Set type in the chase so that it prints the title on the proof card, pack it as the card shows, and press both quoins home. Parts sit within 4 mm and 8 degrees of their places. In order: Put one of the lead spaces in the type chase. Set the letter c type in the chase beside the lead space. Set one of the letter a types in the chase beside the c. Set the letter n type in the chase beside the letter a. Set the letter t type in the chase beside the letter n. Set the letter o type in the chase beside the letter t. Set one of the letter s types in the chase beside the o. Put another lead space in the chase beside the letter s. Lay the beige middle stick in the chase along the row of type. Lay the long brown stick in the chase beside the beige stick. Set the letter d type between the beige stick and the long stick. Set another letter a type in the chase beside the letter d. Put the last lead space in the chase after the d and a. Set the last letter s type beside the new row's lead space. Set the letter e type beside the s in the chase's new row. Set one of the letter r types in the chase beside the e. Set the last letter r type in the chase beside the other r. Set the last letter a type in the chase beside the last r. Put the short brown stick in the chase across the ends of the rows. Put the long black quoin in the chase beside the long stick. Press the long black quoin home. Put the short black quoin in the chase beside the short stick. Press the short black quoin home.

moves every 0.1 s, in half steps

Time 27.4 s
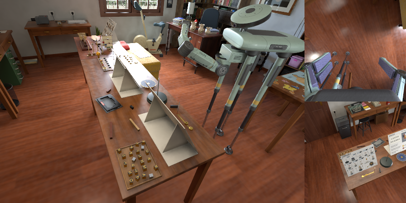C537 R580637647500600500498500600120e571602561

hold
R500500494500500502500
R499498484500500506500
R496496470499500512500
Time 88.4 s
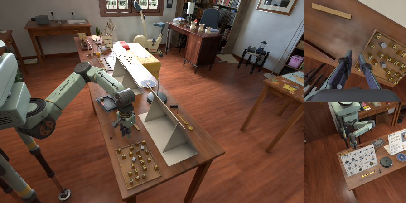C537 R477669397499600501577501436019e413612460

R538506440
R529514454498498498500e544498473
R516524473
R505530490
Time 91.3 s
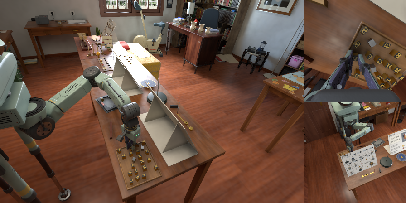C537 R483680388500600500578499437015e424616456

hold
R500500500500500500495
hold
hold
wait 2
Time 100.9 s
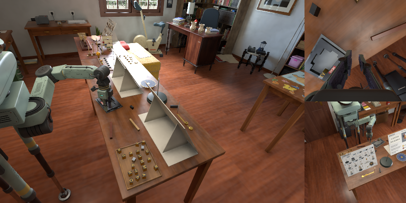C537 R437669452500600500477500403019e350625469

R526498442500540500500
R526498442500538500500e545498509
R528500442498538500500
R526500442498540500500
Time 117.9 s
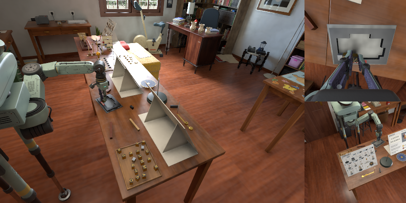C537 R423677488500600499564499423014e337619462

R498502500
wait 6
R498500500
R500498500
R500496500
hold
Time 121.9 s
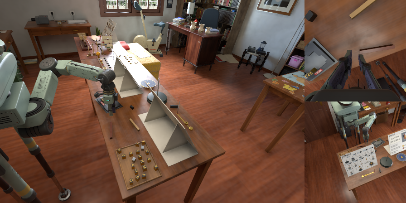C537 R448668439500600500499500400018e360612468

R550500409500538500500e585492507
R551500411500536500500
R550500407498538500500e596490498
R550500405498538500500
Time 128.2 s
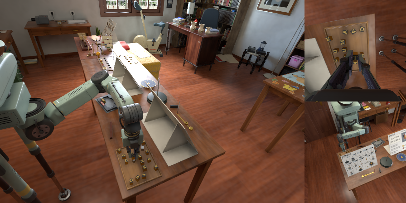C537 R486661366501600500404501473013e439614442

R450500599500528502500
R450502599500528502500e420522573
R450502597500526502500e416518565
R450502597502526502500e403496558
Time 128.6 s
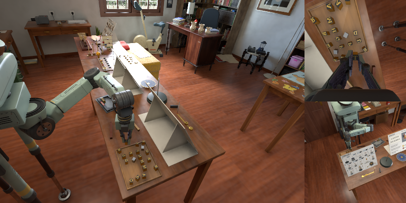C537 R476661387500600499400500493013e422618458

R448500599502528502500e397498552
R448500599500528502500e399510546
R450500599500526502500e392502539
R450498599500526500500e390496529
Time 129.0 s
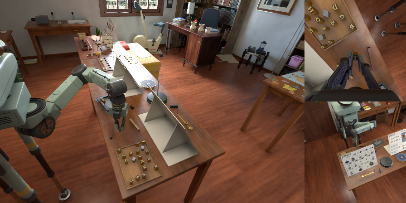C537 R465661408500600499401500513013e400618468

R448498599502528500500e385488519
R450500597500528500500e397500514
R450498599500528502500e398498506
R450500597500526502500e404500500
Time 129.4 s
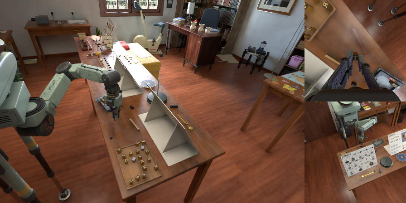C537 R455661429500600499405501533013e377618471

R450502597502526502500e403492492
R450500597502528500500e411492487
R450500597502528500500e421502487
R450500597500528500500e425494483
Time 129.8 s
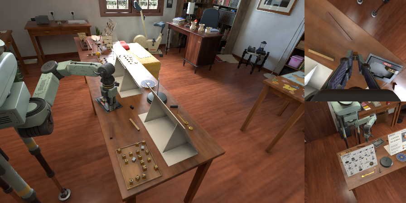C537 R444661449500600499414500550013e358618469

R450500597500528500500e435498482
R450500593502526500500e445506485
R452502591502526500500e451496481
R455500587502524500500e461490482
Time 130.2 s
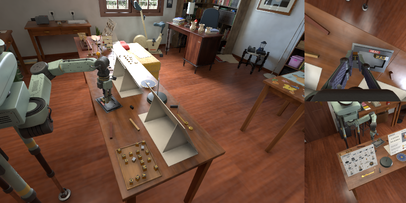C537 R434662469500600499425501566013e345618466

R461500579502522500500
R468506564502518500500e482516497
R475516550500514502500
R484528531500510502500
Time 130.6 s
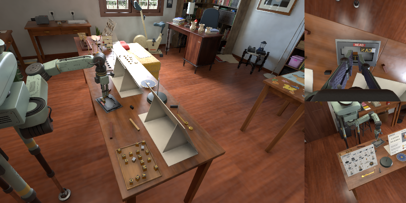C537 R426663484500600499435500576013e340620464

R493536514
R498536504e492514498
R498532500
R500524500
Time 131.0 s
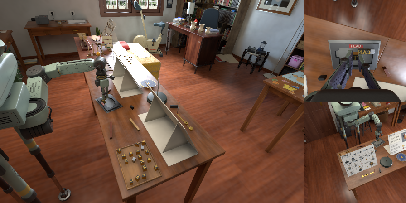C537 R425670485499600499436500577013e339624465

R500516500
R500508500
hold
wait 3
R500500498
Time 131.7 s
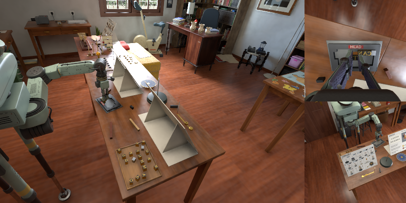C537 R425673486499600499436500577013e339625465

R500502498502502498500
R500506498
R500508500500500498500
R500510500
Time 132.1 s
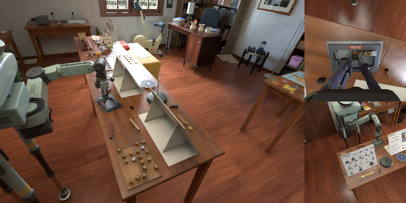C537 R425673485500600500437500578013e338626465

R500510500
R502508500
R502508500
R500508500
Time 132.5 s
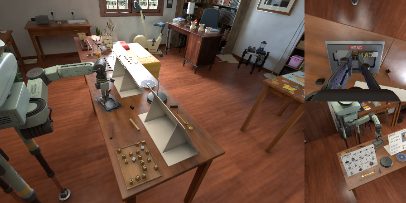C537 R426675485501600500437501577013e338627465

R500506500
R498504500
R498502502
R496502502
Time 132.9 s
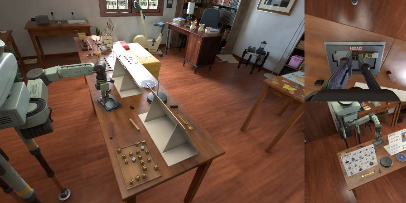C537 R425677485501600500437501577013e338628465

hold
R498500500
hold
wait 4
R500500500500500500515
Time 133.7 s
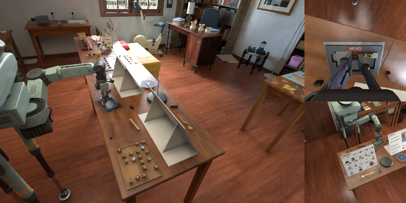C537 R425677486501600500437501577013e337628465

R500500500500500500505
hold
hold
hold
hold
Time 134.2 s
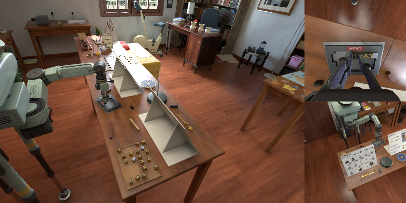C537 R425677486501600500437501577018e337628465

R500492500
R500484500e502484498
R500472502
R500464502
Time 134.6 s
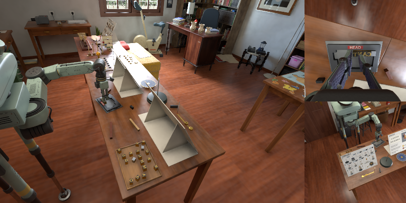C537 R425673486501600500437500577018e338626464

R500454500
R502446494500502500504
R509452479e510470497
R518466459500504500500
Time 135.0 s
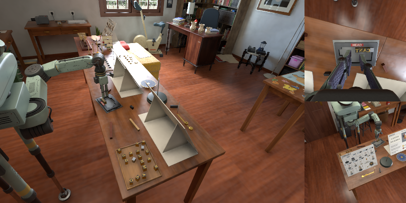C537 R426663483501600500437500578023e339621464

R528482434500508502500e518480503
R537494414500510500500
R542500403500512500500e531486510
R544502401498512500500
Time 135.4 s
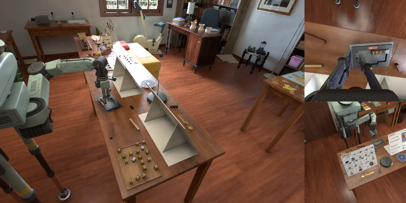C537 R434661465500600501444500583022e344618465

R546500399498512500500e549480511
R548502399498512500500
R546500399500512500500e563476510
R546498399500512500500
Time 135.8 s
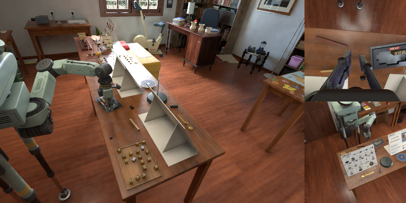C537 R443661444500600501451499587022e355613468

R542498403498512500500e570474504
R544500401498512498500
R542500401498510498500e582474497
R544500399498512500500e596492500
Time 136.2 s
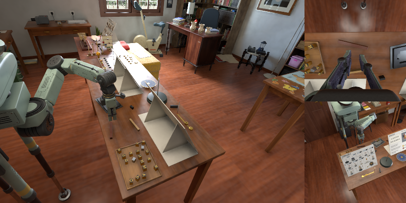C537 R451661425500600501458500591022e372608468

R544500403498512500500e606510501
R544502401498512500500
R544500401500512500500
R544500399500512498500e615508473
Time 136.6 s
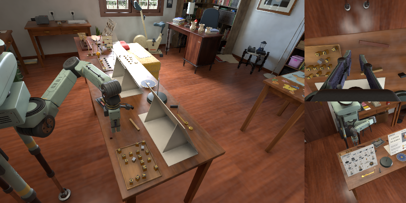C537 R462661401499600501467499594022e395607465

R544500403500510498500
R546500399498512500500
R546500397498512500500
R544502401498512498500e603516446
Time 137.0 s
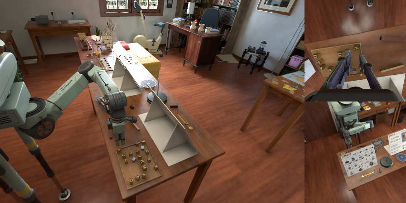C537 R471661380499600500475499597022e419608456

R544502403500512498500
R544500401500512498500
R542498403500512498500
R542498407498510498500e565496424
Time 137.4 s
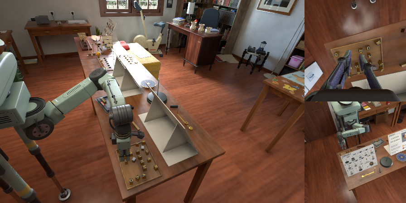C537 R480661359500600501484499599022e438610441

R541500411498510500500
R533504424500510500500e546498433
R525516444500508498500
R518528463
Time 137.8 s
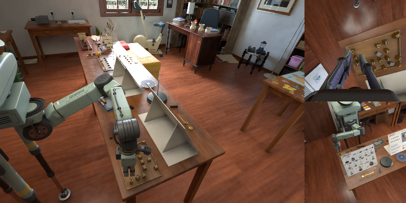C537 R486663344499600501490499599022e449610427

R511540481498502498500
R504546494e506518502
R500542502
R500534502
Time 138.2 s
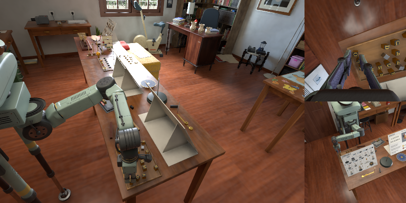C537 R487672343500600500490500600022e451614425

R500524502
R500516500
hold
hold
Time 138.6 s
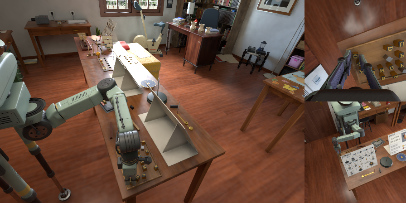C537 R487675343500600500490500600022e452616426

R500500500
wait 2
R502502500
R504504500
R504508502
R502510502
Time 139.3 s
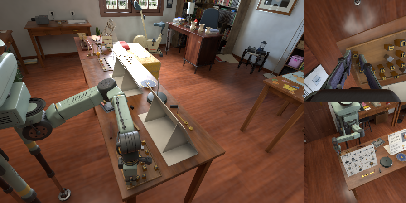C537 R488676343500600500490500600022e452617426

R500512500
R500510500
R500510500
R500508500
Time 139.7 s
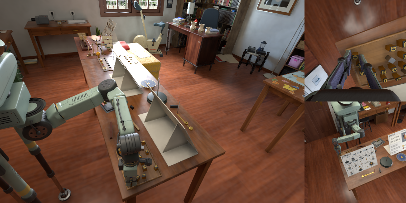C537 R488679343500600500490500600022e452618426

R498508500
R500506500
hold
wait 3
R500500500500500500491
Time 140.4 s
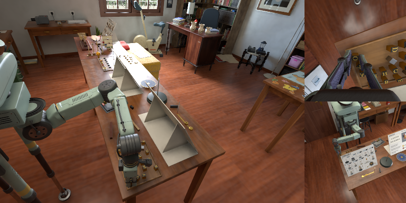C537 R488680343500600500490500600022e452618426

hold
hold
hold
hold
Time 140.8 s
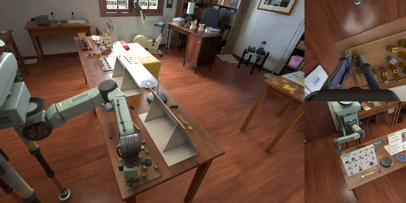C537 R488680343500600500490500600018e452618426

R500500500500500500495
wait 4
R500494500e498488498
R498484500
R500472500
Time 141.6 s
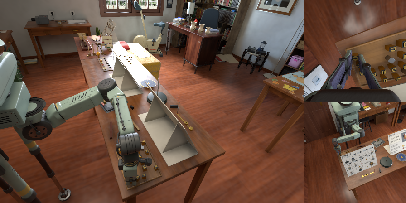C537 R488677343500600500490500600017e452617426

R500464500
R502452500
R500444500500498500500e494472494
R496442508500494502500
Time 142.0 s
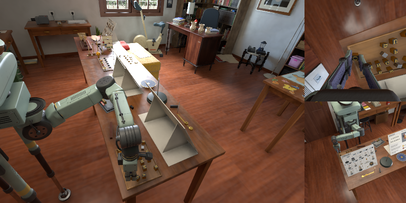C537 R488667343500600500489500599017e451613426

R491448521502490500500
R481468545500480500500e468478536
R470488568500470500500
R465496582500464502500e442490572
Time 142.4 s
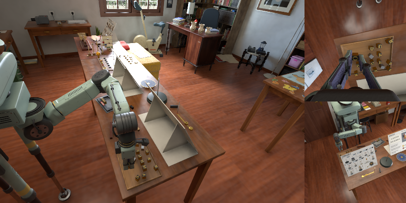C537 R483661354501600500473500596017e444608433

R461498587500462502500
R461500585500462502500
R461502585502462502500e440522568
R461500587502462502500
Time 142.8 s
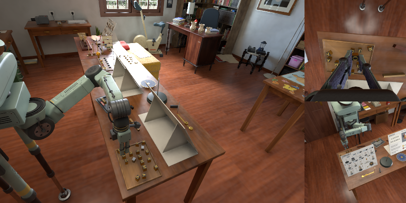C537 R475661372500600500447500585017e431609448

R463500586500462502500
R463498584500462500500
R461500585502462500500e417502549
R463500584502462502500
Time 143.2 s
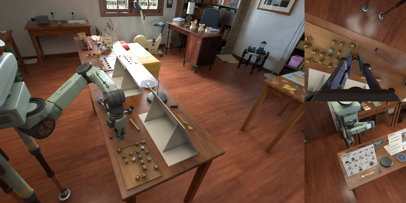C537 R467661390501600500426500567017e414612460

R465500584500462502500e414500537
R465500584500462502500
R461498585502462500500e408504528
R461498585502462500500e403500520
